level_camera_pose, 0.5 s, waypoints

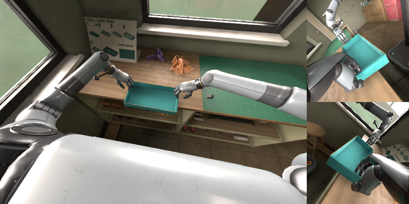R 182 560 366, -6 100 3, -98 -7 20, 31, tips 17 23 124, 26 71 124, 6 70 124, -15 71 121. L -186 558 439, 6 100 0, -98 6 20, 24, tips 16 -26 124, 25 -66 125, 6 -68 125, -14 -68 121. Base. Head 10 60. Camera 1425, 0 87 50, 100 0 0
R546640342494600503402493520031t500500500i500500500m500500500r500500500 L454640360506600500402506520024t500500500i500500500m500500500r500500500 B500500500 E500500

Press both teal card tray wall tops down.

R546641342495600502402494520034m500507504 L453641360505600499402505520027t500499500i501494502m500501500 E499500
